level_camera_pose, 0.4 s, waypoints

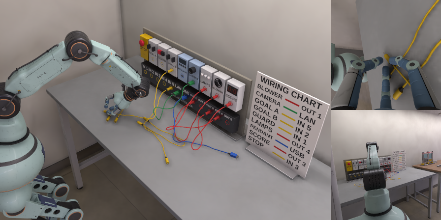R -291 1011 1405, -70 67 25, 63 75 -22, 16, tips 0 -16 147, 14 8 146, -14 8 147. Base. Camera 1044, 0 59 81, 100 1 0
R427753601430567525563575478016t500500500i500500500m500500500 B500500500

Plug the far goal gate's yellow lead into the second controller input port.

R423757602431567527562574476016t500499500i501500500m500501499
